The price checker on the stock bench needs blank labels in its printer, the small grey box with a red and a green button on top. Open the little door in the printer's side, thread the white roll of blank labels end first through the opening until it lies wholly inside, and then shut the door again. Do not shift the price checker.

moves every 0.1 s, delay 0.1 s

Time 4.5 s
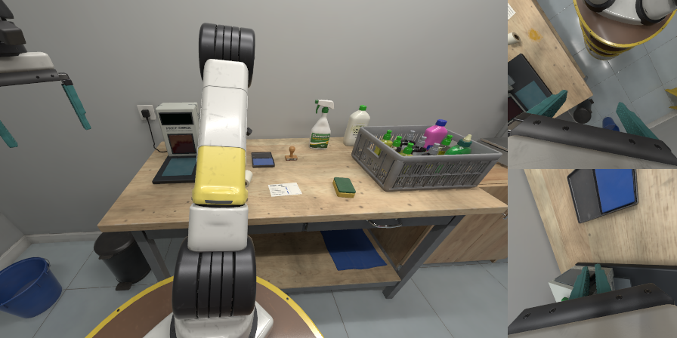C533 R469612468489583555507556417015e488505358 L388541349500600500434500425110e412487264

R511498503501485501500
R513498505502482500500
R513497507502480501500
R513497508502479501500
R513497509502480501500
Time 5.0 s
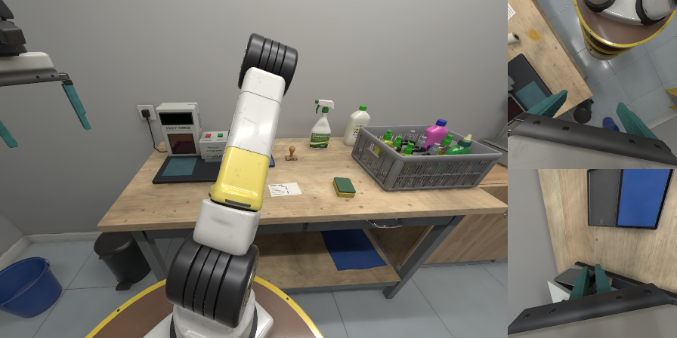C533 R475612470473583548533555423015e511514361 L388541348500600500434500425110e412487264

R511497510502481501500
R509497511502482501500
R507497510502485502500
R504497507502490502540
R500497504501495502540
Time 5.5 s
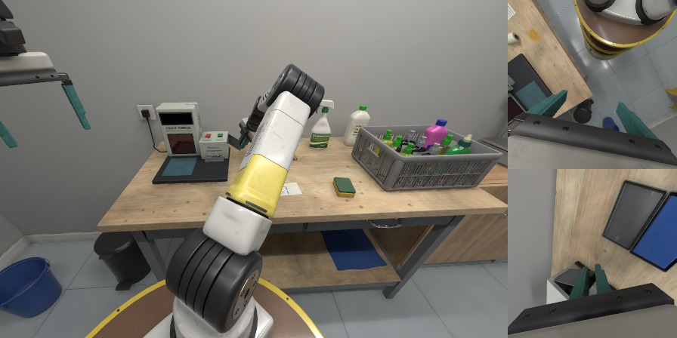C533 R481612475459583538555556437015e521525366 L388541348500600500434500425110e412487264

R498498501501499501540
R498497500502501501540
R498497500502501502540
R498498500501500502540
R498498500501500501540
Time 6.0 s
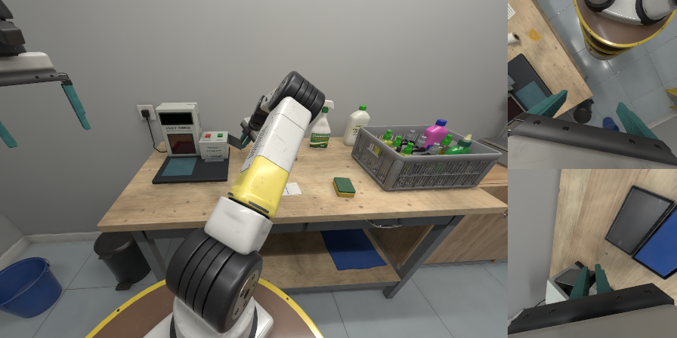C533 R482612476457583536557556440015e522528367 L388541348500600500434500425110e412487264

R499500499501501501540
R500499498500501501528
R500499498500500500500
R500499499500501500500
R501499499497508504500
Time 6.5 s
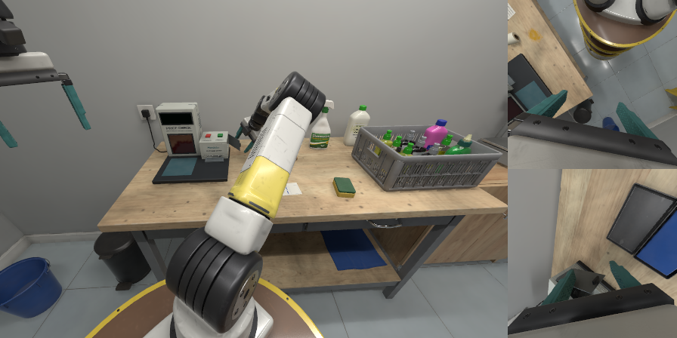C533 R481611476456582537556557440076e523528367 L388541348500600500434500425110e412487264

R502498498493515507500
R503498498490521510500
R503497498488526512500
R504497498485531515500
R504497498483535517500
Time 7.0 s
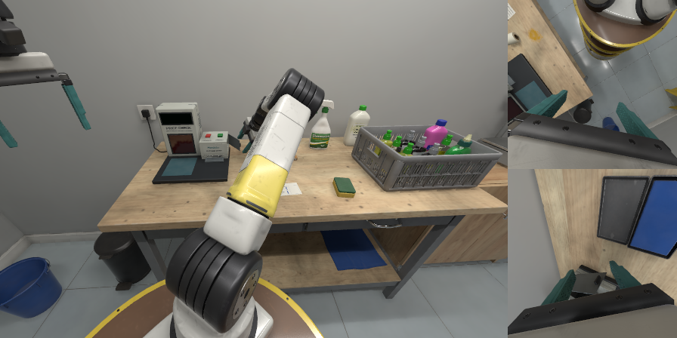C533 R482611476456581539526553419076e521526366 L388541348500600500434500425110e412487264

R506497499481539518500
R506497499481540518500
R505497498482537517500
R506497500485532515500
R510497510489523512500
